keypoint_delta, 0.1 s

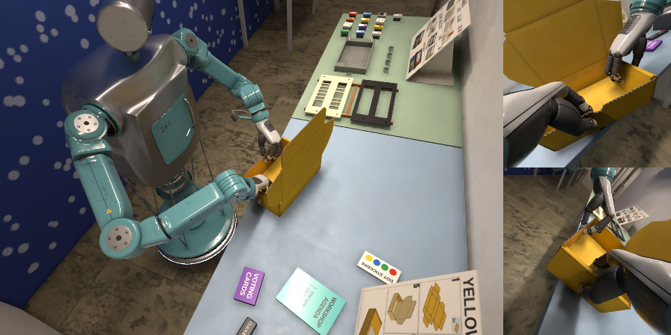R -63 772 534, 1 100 0, 64 -1 76, 18, tips 15 41 123, 21 74 125, 4 75 124. L -31 757 697, -20 94 -27, -79 1 61, 0, tips 15 -39 124, 22 -51 124, 5 -51 125. Base. Camera 1590, -8 75 65, 99 11 0

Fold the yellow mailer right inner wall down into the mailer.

R499501498508500511489500488t505524488i499481495m500493498 L500505499499500502499500502t503469484i498512495m501517489 B500500500
